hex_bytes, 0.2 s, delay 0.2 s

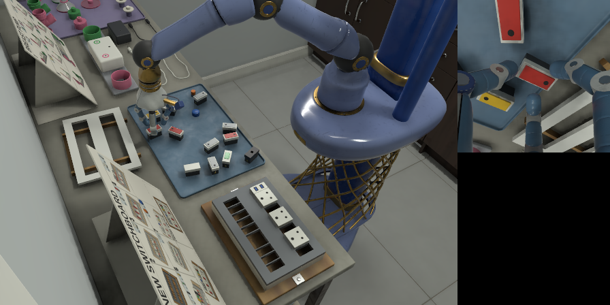R -183 876 897, -1 100 0, -82 0 -58, 39, tips 0 -27 147, 24 14 146, -24 14 147. Base. Camera 927, 3 74 67, 100 -5 0

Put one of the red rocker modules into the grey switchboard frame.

7F480682F800800800BA2800800800800800800800800800800800800
